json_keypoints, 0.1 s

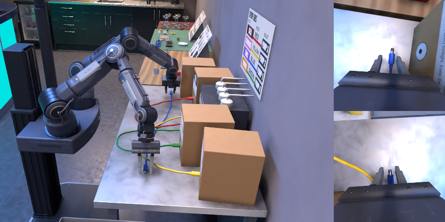R 481 -392 18, 3 -43 -90, -100 -7 0, 33. L 553 407 24, -3 42 -91, 100 6 -1, 41. Base. Camera 580 -1331 779, -2 89 -46, 100 4 4
{"right": {"points": [477.5, -341.3, 126.2, 507.6, -390.7, 17.9, 455.2, -394.3, 17.7]}, "left": {"points": [556.7, 355.9, 132.6, 583.1, 408.5, 23.7, 522.7, 404.6, 24.0]}, "base": [0.0, 0.0, 0.000]}

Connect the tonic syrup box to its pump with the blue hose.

{"right": {"points": [475.3, -326.3, 126.4, 505.3, -375.6, 17.9, 452.9, -379.1, 17.8]}, "left": {"points": [556.8, 356.3, 129.1, 583.3, 408.8, 20.3, 522.9, 405.0, 20.6]}, "base": [-0.1, 0.1, 0.000]}
